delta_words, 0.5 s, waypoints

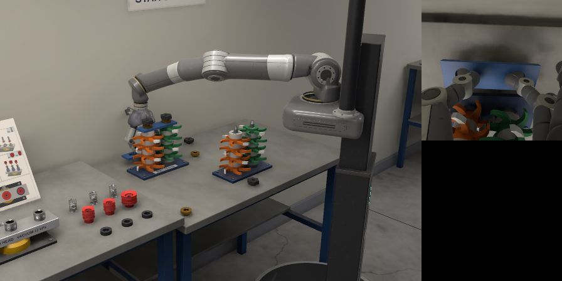R -294 844 2160, -2 100 2, 74 0 68, 41, tips 0 -32 176, 30 106 170, 0 32 178, -30 106 171. Base. Camera 903, 0 35 94, 100 -1 0

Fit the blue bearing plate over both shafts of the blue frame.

R right 44 up 50 away 39 tipaway 0 close 15t500515495i500493504m500473491r500488506 B500500500
